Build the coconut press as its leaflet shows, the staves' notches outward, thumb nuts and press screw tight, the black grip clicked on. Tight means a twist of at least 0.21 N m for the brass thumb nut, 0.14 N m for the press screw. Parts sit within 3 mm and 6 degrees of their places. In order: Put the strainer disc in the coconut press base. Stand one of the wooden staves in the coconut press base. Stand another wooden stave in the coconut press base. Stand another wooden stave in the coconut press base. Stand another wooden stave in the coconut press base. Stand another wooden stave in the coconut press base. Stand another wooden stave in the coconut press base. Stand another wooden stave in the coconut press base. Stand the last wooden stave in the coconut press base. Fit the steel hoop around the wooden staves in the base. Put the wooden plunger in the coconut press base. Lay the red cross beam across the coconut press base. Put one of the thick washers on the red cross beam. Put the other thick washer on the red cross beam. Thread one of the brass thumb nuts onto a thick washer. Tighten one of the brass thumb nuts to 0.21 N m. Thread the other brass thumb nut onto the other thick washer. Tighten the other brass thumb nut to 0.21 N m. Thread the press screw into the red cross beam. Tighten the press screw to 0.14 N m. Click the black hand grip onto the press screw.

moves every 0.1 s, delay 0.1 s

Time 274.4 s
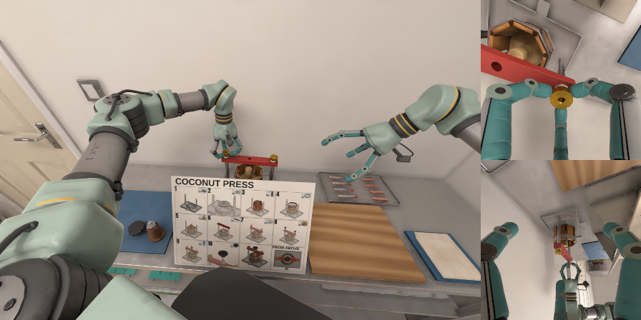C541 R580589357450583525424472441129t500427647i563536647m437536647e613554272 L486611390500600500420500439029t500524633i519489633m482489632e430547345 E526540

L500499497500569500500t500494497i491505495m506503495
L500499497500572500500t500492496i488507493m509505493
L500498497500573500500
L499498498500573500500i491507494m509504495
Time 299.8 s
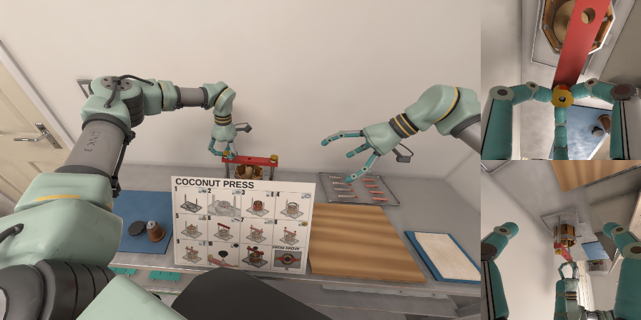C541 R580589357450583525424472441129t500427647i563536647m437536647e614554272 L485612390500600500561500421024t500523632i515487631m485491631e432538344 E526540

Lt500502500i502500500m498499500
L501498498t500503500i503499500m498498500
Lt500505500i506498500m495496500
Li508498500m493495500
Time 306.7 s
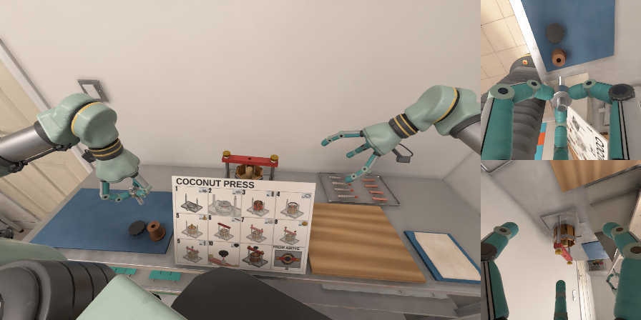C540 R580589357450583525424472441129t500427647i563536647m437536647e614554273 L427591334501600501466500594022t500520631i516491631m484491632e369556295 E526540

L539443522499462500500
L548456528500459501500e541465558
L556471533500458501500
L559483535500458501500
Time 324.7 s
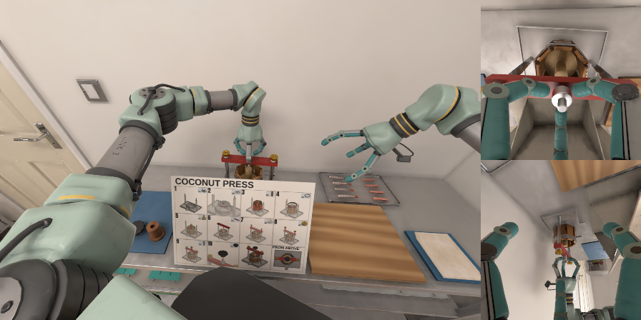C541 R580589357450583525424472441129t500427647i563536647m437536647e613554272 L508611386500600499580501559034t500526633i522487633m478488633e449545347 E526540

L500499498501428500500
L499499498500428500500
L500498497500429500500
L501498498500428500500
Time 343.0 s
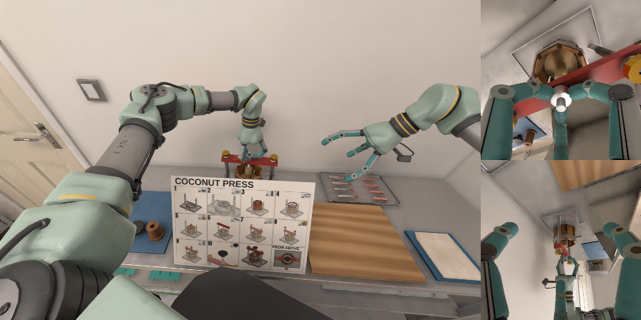C541 R580589357450583525424472441129t500427647i563536647m437536647e613554272 L508613386500600500598500479021t500520632i516490632m484491632e450543347 E526540

L499498499500536500500
L499498499500535500500
L499498499500535500500
L499498499500536500500
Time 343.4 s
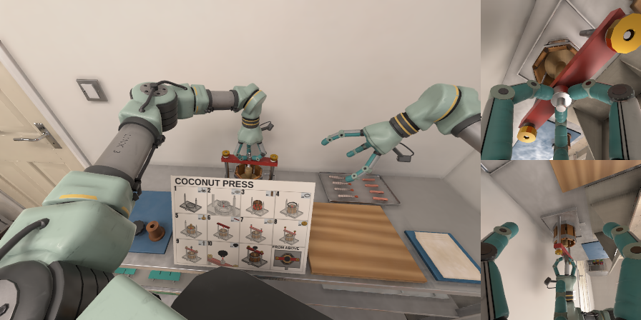C541 R580589357450583525424472441129t500427647i563536647m437536647e613554272 L508613386500600500580500440022t500520632i516490632m484491632e450542347 E526540

L500498499500535500500
L500498499500528500500
L499498499500520500500
L499499498500497500500t500488492i486512488m520506486
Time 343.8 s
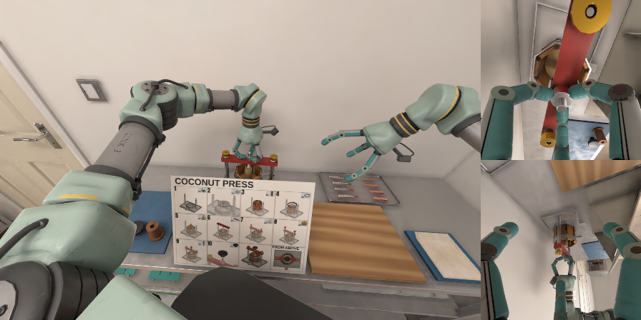C541 R580589357450583525424472441129t500427647i563536647m437536647e613554272 L509613386500600500552500415022t500520632i514488632m482493633e451541347 E526540

hold
hold
hold
hold
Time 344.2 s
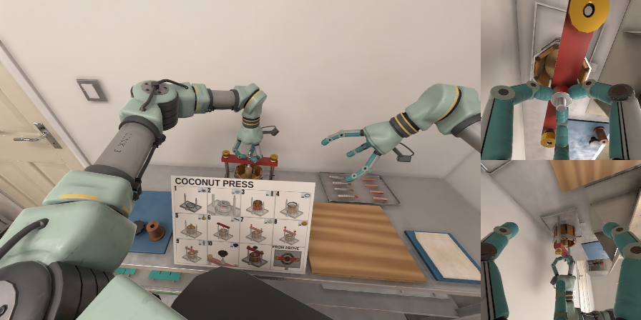C541 R580589357450583525424472441129t500427647i563536647m437536647e613554272 L509613386500600500557500418022t500520632i515489632m483492632e451541347 E526540

L499498499500511500500
L498498499500523499500
L498498499500532499500i485513487m520505486
L498498499500533500500
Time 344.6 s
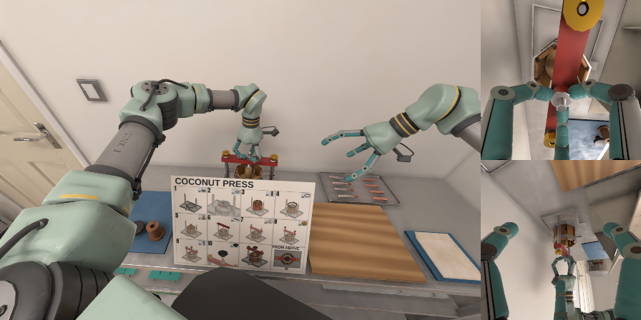C541 R580589357450583525424472441129t500427647i563536647m437536647e613554272 L508613386500600500544500410022t500520632i514487632m482494632e450541347 E526540

L499498499500527500500
L499498498500519500500i487516487m519503487
L499498498500514500500
L500499498500499500500t500487491i488518487m518504488
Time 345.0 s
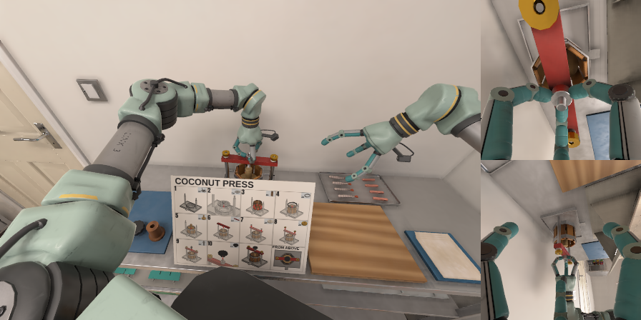C541 R580589357450583525424472441129t500427647i563536647m437536647e613554272 L508613386500600500514500401022t500520632i513486632m485493631e450541346 E526540

hold
L500499498500494500500
Li489519487m517504489
hold
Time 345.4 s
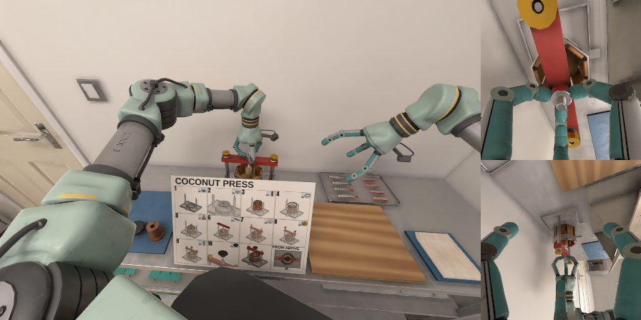C541 R580589357450583525424472441129t500427647i563536647m437536647e613554272 L508613386500600500519500402022t500520632i514486632m486492631e450541346 E526540

Lt500489493i489514489m513504492
L500498498t500496498i496506497m506501498
Lt500501500i500499500m499500500
Lt500502500i502499500m498499500
Lt500503500i503499500m497498500
Lt500504500i504498500m497498500
Lt500509501i510497500m490494500
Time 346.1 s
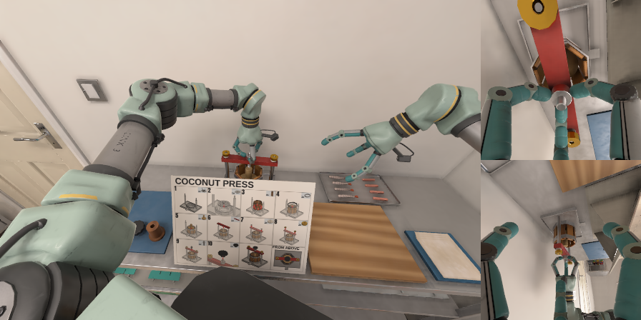C541 R580589357450583525424472441129t500427647i563536647m437536647e613554272 L508612386500600500518500402027t500524632i516485633m483491632e450541346 E526540

Lt500507500i509498500
Lt500504500i507500500m493496501
hold
hold
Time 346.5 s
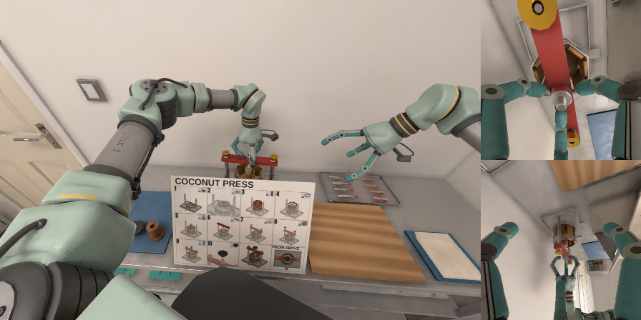C541 R580589357450583525424472441129t500427647i563536647m437536647e613554272 L508612386500600500518500402045t500531632i526484633m473485633e450541346 E526540

L500498498i501501500
L500496498
L500485498
L498472497
L487458492500499500500
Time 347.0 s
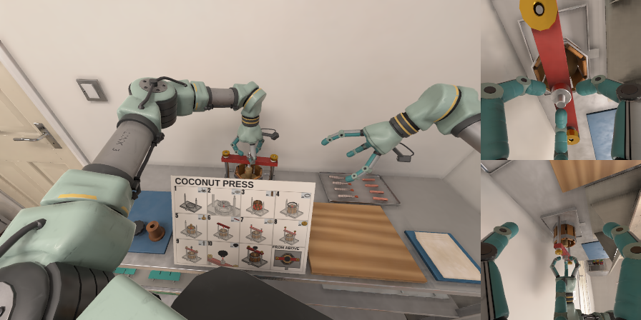C541 R580589357450583525424472441129t500427647i563536647m437536647e613554272 L508607386500600500518500402045t500531632i527485633m473485633e450538346 E526540

L473452485500498500500
L456460477500497500500
L444473470
L436484465499497500500
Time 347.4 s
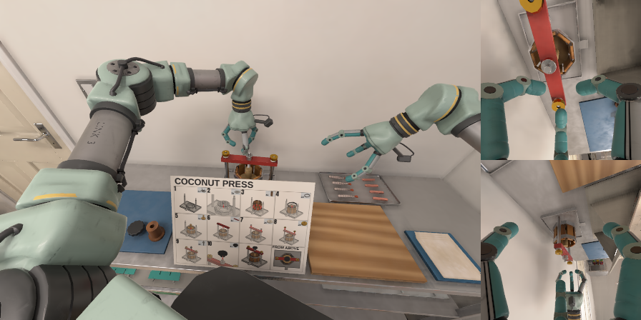C541 R580589357450583525424472441129t500427647i563536647m437536647e613554272 L496595380500600501521500402045t500531632i527485633m473485633e435530343 E526540

L434487463499497500500
L434487464
L435487466500497501500
L435487468500497501500
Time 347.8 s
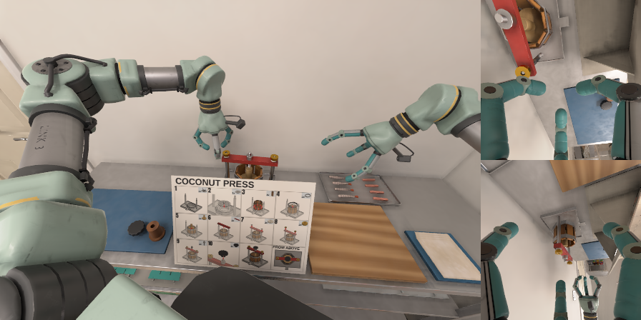C541 R580589357450583525424472441129t500427647i563536647m437536647e613554272 L473591368501600500524500403045t500531632i527485633m473485633e411529334 E526540

L435486468499497501500
L434486467499497501500
L435487466
L435490466499497501500
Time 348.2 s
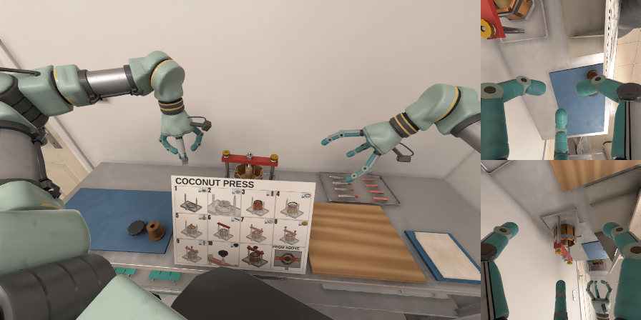C540 R580589357450583525424472441129t500427647i563536647m437536647e613554273 L450587358501600501527500404046t500531632i527485633m473485633e390533320 E526540

L437495467499497501500
L437502467499497501500
L439511467500497501500
L442523468499497501500e471559459
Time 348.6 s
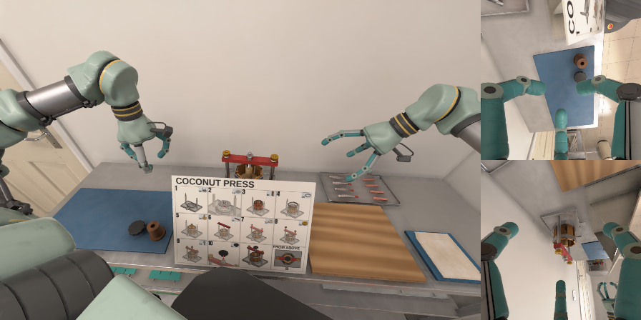C540 R580589357450583525424472441129t500427647i563536647m437536647e614554273 L426588346501600501531500405046t500531632i527485633m473485633e375549305 E526540

L447534470499496501500e476550455
L453545473499496502500e479534451
L460554476500496502500e482521450
L470560482500497501500e486512456
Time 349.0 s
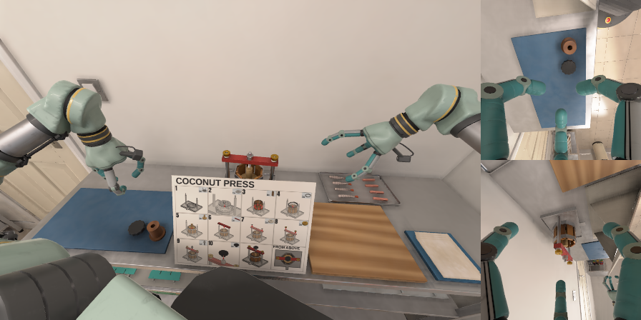C540 R580589357450583525424472441129t500427647i563536647m437536647e614554273 L411602338500600500534500406046t500531632i527485633m473485633e367564288 E526540

L479564487500497501500e491508467
L488568493e495502481
L494569496500498500500e498501492
L497561498e500497501
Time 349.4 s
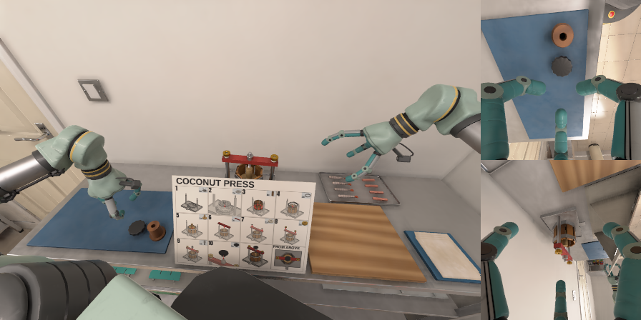C540 R580589357450583525424472441129t500427647i563536647m437536647e614554273 L406626335500600499537499407046t500531632i527485633m473485633e364567279 E526540

L498548498501499500500e500495504
L499528498e501495506
L500512498e501497505
hold
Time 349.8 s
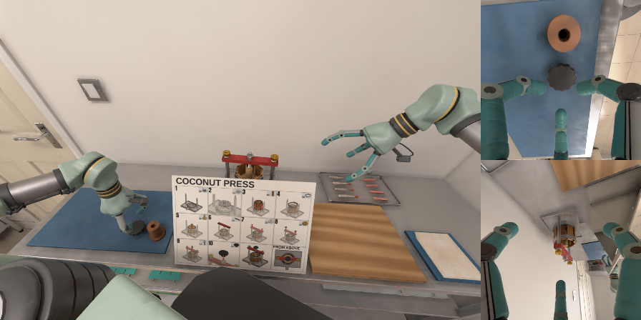C540 R580589357450583525424472441129t500427647i563536647m437536647e614554273 L405639335500600499538500407046t500531632i527485633m473485633e364565279 E526540

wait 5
L501499499
hold
hold
L501498499
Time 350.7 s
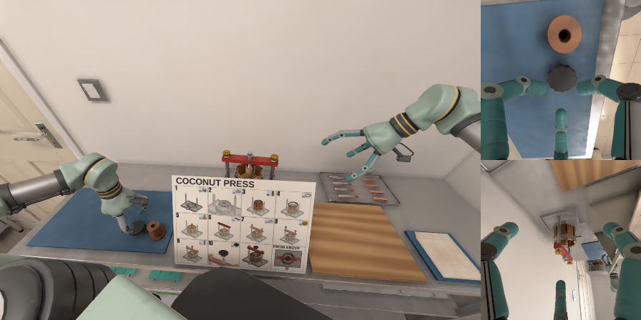C540 R580589357450583525424472441129t500427647i563536647m437536647e614554273 L405639335500600500538500407046t500531632i527485633m473485633e364565280 E526540

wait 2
Lt500501502i501499502m499499502
Lt500511509i510494509m490494509
Lt500526515i525485515m475485515
Lt500537512i533481512m467481512
Lt500537504i529483505m471483505
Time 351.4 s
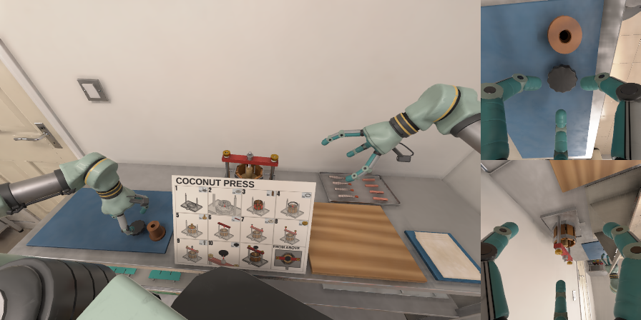C540 R580589357450583525424472441129t500427647i563536647m437536647e614554273 L405639335500600500538500407085t500550646i544474646m456475646e364565280 E526540

Lt500524499i521488499m479488499
Lt500512498i511494498
hold
hold
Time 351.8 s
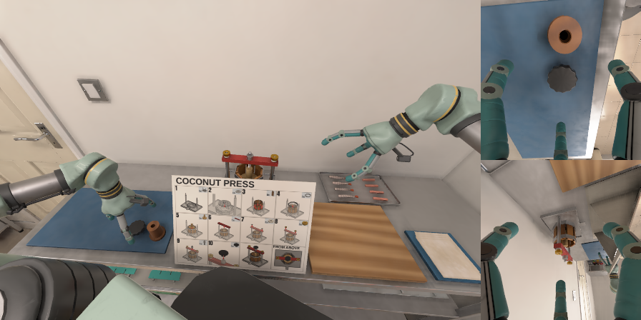C540 R580589357450583525424472441129t500427647i563536647m437536647e614554273 L405639335500600500538500407142t500581647i570459647m429459647e364565280 E526540

L500503498500499500500t500489500i494504500m507504500
L499508498t500486500i490506500m511506500
L499513497t500489500i491505500e501493507
L499515498t500493499i491505499m508505499
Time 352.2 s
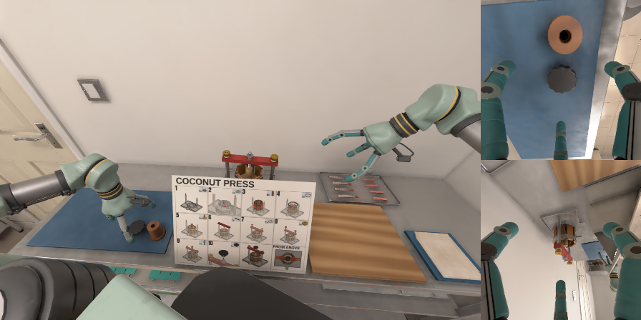C540 R580589357450583525424472441129t500427647i563536647m437536647e614554273 L405641335500600500539500408126t500570647i563464647m438464647e364565280 E526540

L500514498t500495500i491505500m509505500
L500512498t500495500i491505500m509505500
L500510498t500495500i490506500m510506500e502496508
L499509498t500493500i490505500m510506500e502496508
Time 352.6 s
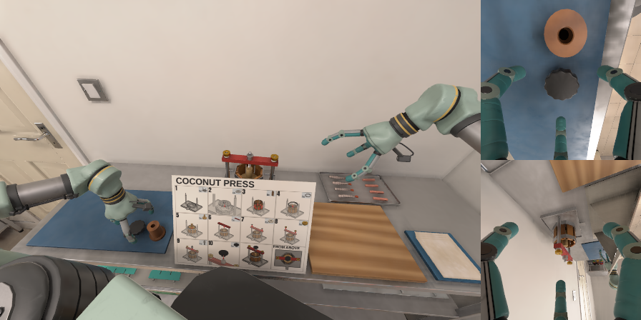C540 R580589357450583525424472441129t500427647i563536647m437536647e614554273 L405646335500600500539500408106t500563647i552470647m448470647e364563282 E526540

L500508499t500493500i490505500m510506500e502494509
L500508498t500492500i496502500m508505500e502496508
Lt500492500i496503500m504502500e502496507
Lt500492500i496502500m503501500
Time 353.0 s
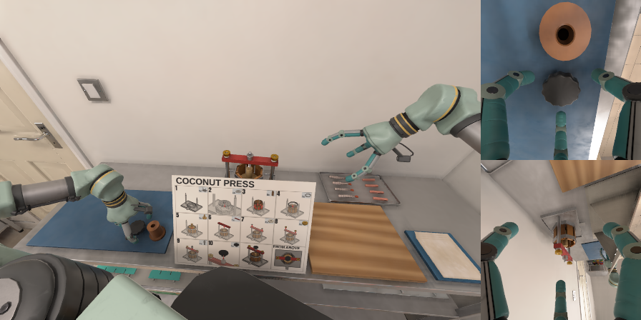C540 R580589357450583525424472441129t500427647i563536647m437536647e614554273 L405650334500600500539500408084t500554647i543475647m459477647e365561284 E526540

L501499499t500502500i499501500
Lt500495499i488507498m511507498
Lt500496500i499501500m501501500
Lt500492499i492505498m508505498
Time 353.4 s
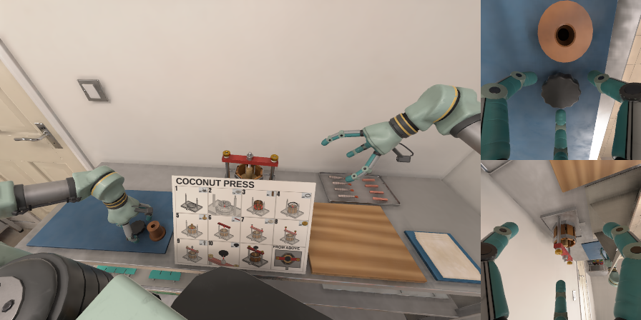C540 R580589357450583525424472441129t500427647i563536647m437536647e614554273 L405650334500600500539500408070t500548646i535479646m465480646e365561284 E526540

Lt500499500i500500501m500500501
Lt500493500i492504500m508504500
Lt500489501i492504501m503502501
Lt500489500i496502500m504502500
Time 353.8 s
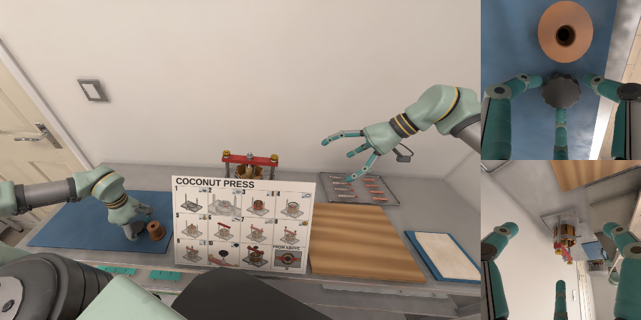C540 R580589357450583525424472441129t500427647i563536647m437536647e614554273 L405650334500600500539500408055t500539646i529483647m470483646e365561284 E526540

Lt500495500i496502500m504502500
Lt500496499i493504498m507504498
Lt500490497i485510494m515509495
Lt500483494i478514490m522513490
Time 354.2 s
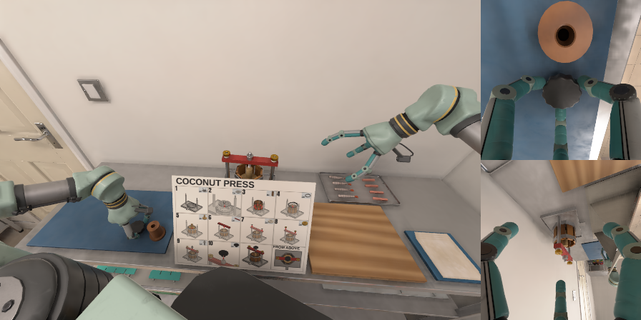C540 R580589357450583525424472441129t500427647i563536647m437536647e614554273 L405650334500600500539500408050t500535647i528484647m472484646e365561284 E526540

Lt500482494i478513490m522513490
L500498499
L500488499t500483494
L499474499
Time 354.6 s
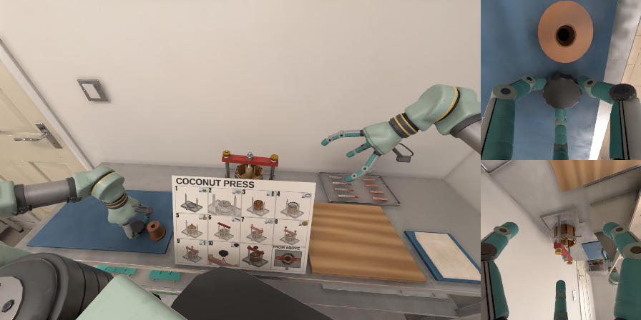C540 R580589357450583525424472441129t500427647i563536647m437536647e614554273 L405649335500600500539500408049t500534646i527484646m472484646e365561284 E526540

L500455499
L501440499e496497487
L505430500e497495492
L508426502500501500500e499494500
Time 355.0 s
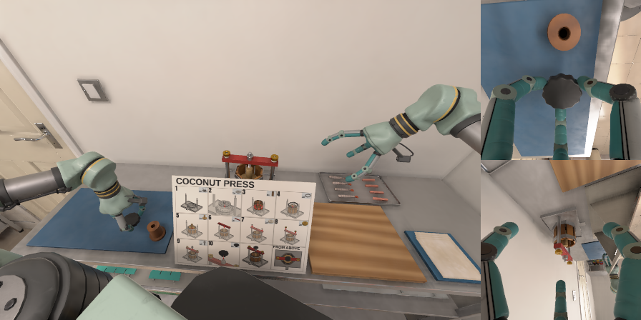C540 R580589357450583525424472441129t500427647i563536647m437536647e614554273 L405628335500600500539500408049t500534646i527484646m472484646e363560279 E526540

L514426505e503490514
L519428509e506490525
L528432513499501500500e510490538
L536436516
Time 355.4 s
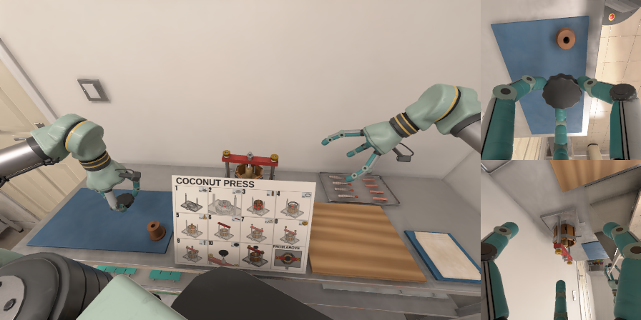C540 R580589357450583525424472441129t500427647i563536647m437536647e614554273 L412604339500600500537500407049t500534646i527484646m472484646e365557285 E526540

L544443519
L551451522500501500500
L557461525
L561470528500502500500
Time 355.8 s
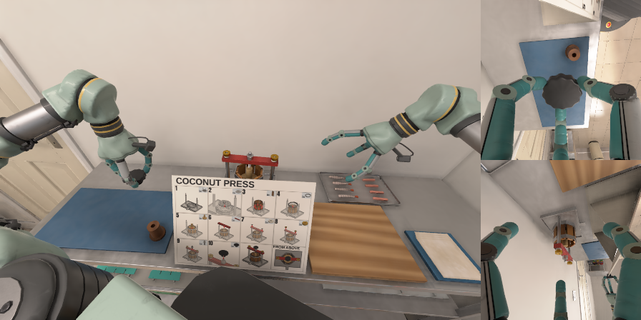C540 R580589357450583525424472441129t500427647i563536647m437536647e614554273 L427589345500600500536500407049t500534646i527484646m472484646e374552304 E526540

L564480529
L566488530
L566494531
L566498533501501500500
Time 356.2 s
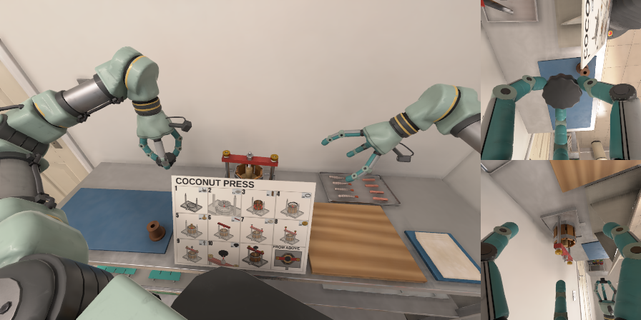C540 R580589357450583525424472441129t500427647i563536647m437536647e613554273 L449584356500600499535499406049t500534646i527484646m472484646e391548324 E526540

L566501534
L566502535
L566503535501501499500
L566504534
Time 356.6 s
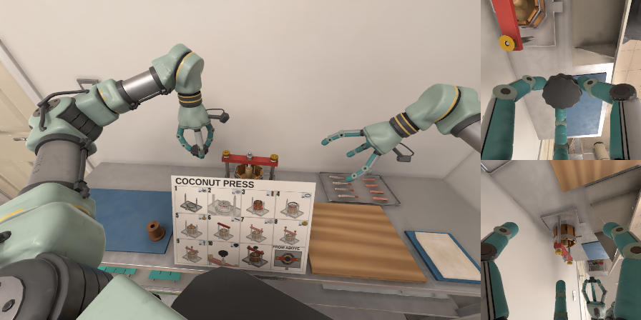C541 R580589357450583525424472441129t500427647i563536647m437536647e613554272 L475586370500600499534499406049t500534646i527484646m472484646e412546338 E526540

L567505532501501500500
L568506531501501500500
L566506530501502500500
L563507529
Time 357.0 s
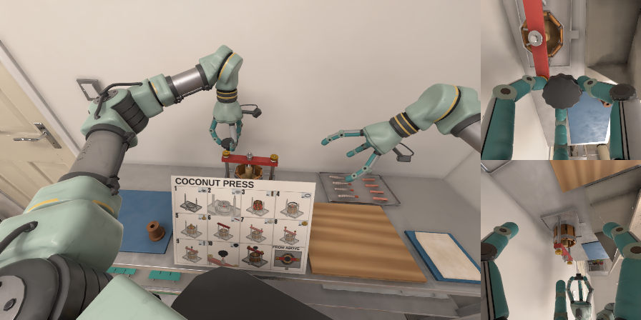C541 R580589357450583525424472441129t500427647i563536647m437536647e613554272 L499588381500600499533499406049t500534646i527484646m472484646e436545346 E526540

L547515523
L529524514
L511523505
L501514500
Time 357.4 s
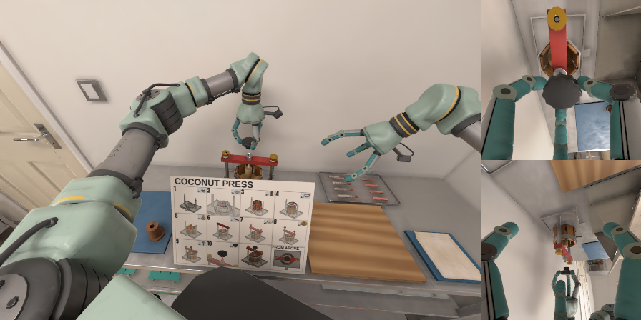C541 R580589357450583525424472441129t500427647i563536647m437536647e613554272 L509595386499600499532500405049t500534646i527484646m472484646e450548347 E526540

L498503499
hold
hold
hold
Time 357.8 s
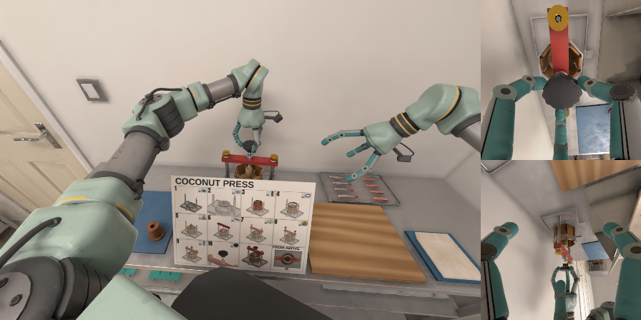C541 R580589357450583525424472441129t500427647i563536647m437536647e613554272 L509596386500600500532500405049t500534646i527484646m472484646e451549347 E526540

L500500499500500499500
L500501500499500499500
L499503500
L499504499499500499500
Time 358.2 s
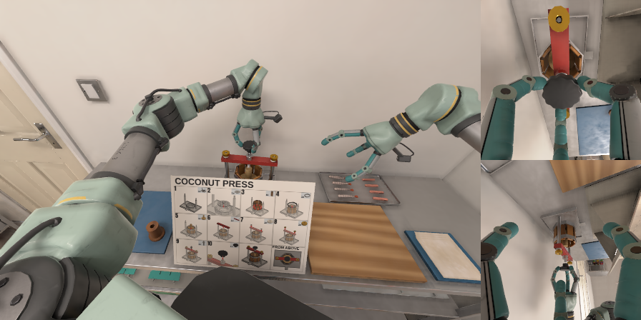C541 R580589357450583525424472441129t500427647i563536647m437536647e613554272 L509597387501600499532499405049t500534646i527484646m472484646e450549347 E526540

L499505498
L500505498
L500505499
L500506499
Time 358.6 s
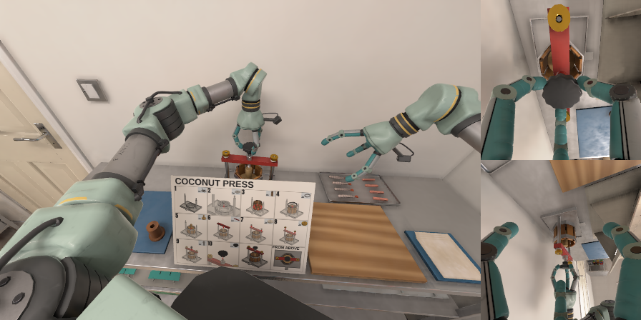C541 R580589357450583525424472441129t500427647i563536647m437536647e613554272 L509599387501600499532498405049t500534646i527484646m472484646e450551347 E526540

L500506499e505508500
L500508498e506509501
L500507499i478512490m522511491e504510500
L500505499
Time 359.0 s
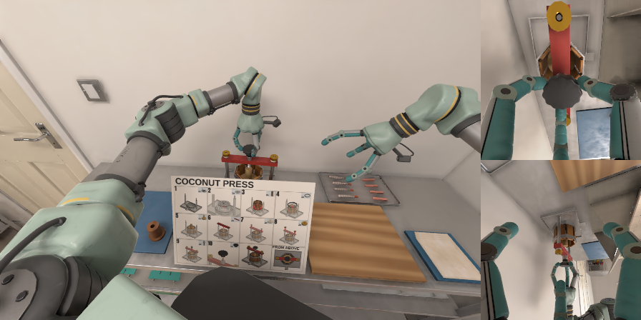C541 R580589357450583525424472441129t500427647i563536647m437536647e613554272 L509603387501600498532498405049t500534646i527484646m472484646e450554348 E526540

L499505499
L500506499
L500507499
L500509499
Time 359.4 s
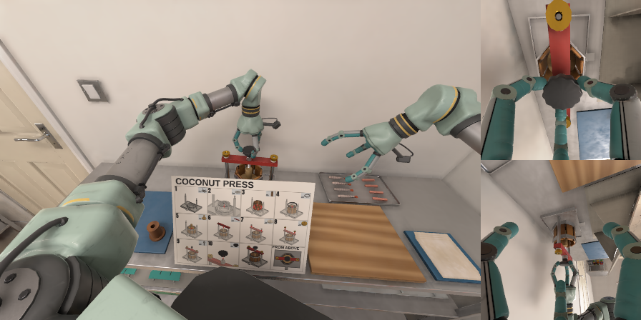C540 R580589357450583525424472441129t500427647i563536647m437536647e613554273 L509603387501600499532499405049t500534646i527484646m472484646e450555348 E526540

L500499500
hold
hold
hold
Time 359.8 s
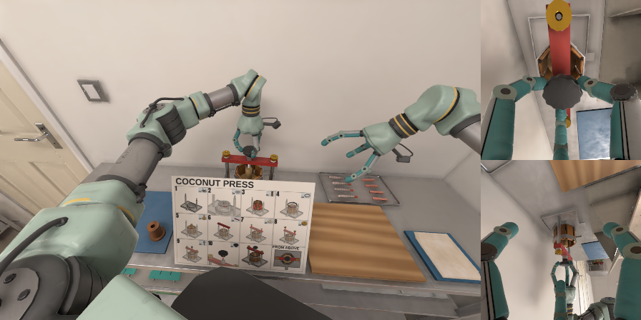C540 R580589357450583525424472441129t500427647i563536647m437536647e613554273 L509603387501600498532498405049t500535646i527484646m472484646e451554348 E526540

hold
hold
L500498499
L500497499
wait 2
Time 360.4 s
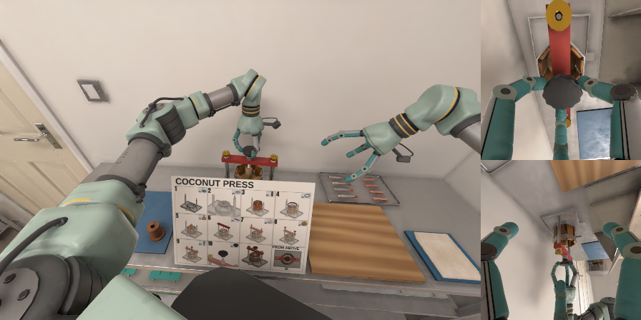C541 R580589357450583525424472441129t500427647i563536647m437536647e613554272 L509603387501600498532498405049t500535646i527484646m472484646e450554348 E526540

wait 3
Lt500491498i489506497m511506497
Lt500501500i499500500m501500500
Lt500501500i501499500m499499500
Lt500502500i502499500m498499500
Lt500503500i503498500m498498500
Lt500508500i509495500m493495500
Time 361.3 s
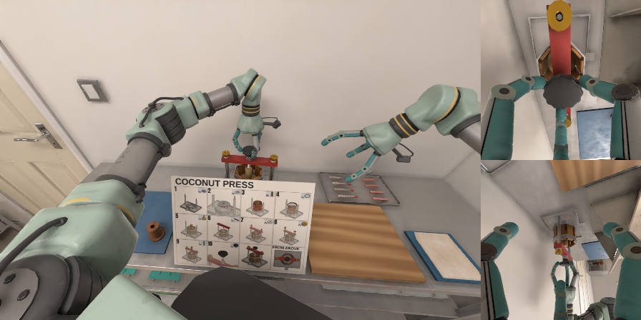C541 R580589357450583525424472441129t500427647i563536647m437536647e613554272 L509603387501600499532498405055t500538646i529483646m469483646e450554348 E526540

Lt500509500i510494500m491494500
Lt500505500
hold
Li502499500
